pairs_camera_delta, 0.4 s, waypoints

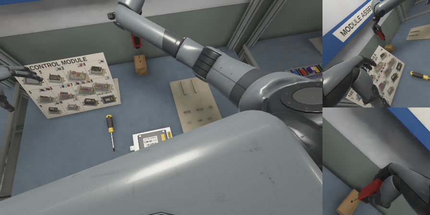R -138 -381 701, 3 38 92, -27 -89 37, 36, tips 17 20 124, 26 72 125, 6 73 124, -14 66 120. L -460 -51 476, 0 40 92, -34 86 -38, 96, tips 17 16 120, 29 -109 121, 6 -110 123, -18 -110 119. Base. Head -20 66. Camera 1637, 0 -40 -92

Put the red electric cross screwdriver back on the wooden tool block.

R: position x=-3 y=+2 z=+3 rotation rx=-0.1 ry=+3.3 rz=+6.3 grip=-15 thumb thumb_x=+2 thumb_y=+36 thumb_z=-12 index index_x=+0 index_y=-18 index_z=-5 middle middle_x=-1 middle_y=-14 middle_z=-4 ring ring_x=+0 ring_y=-5 ring_z=-1 | L: position x=+0 y=+0 z=+0 thumb thumb_x=+0 thumb_y=+0 thumb_z=+0 index index_x=+0 index_y=+0 index_z=+0 middle middle_x=+0 middle_y=+0 middle_z=+0 ring ring_x=+0 ring_y=+0 ring_z=+0 | base forward=+0 left=+0 turn_left=+0.0 | head pan=+0.1 tilt=+0.0
